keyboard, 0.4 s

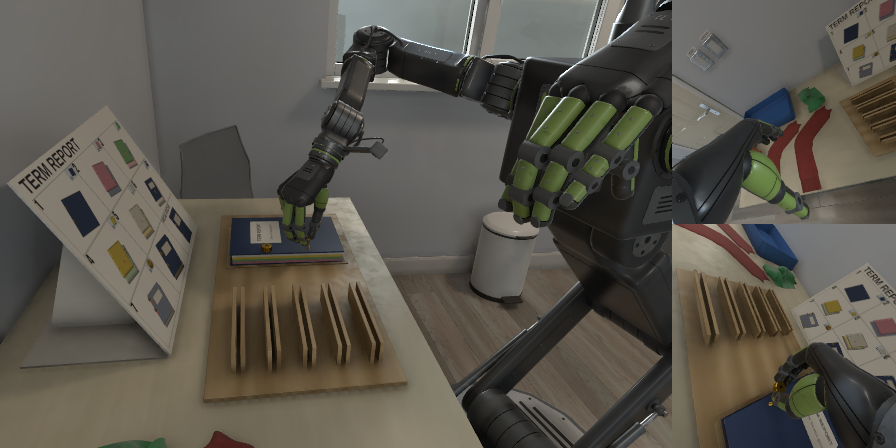R -32 393 779, -1 100 0, -63 0 -77, 12, tips 15 33 124, 24 59 126, 6 60 125, -9 41 57, -21 41 52. L 197 124 348, 0 100 0, 92 0 39, 96, tips 15 12 123, 21 -106 124, 4 -106 125, -13 -107 122, -28 -104 102. Base. Camera 466, 3 43 90, 100 -6 0

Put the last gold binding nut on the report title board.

R> d4 f5 w17 q5 x12 ring -1 1 0
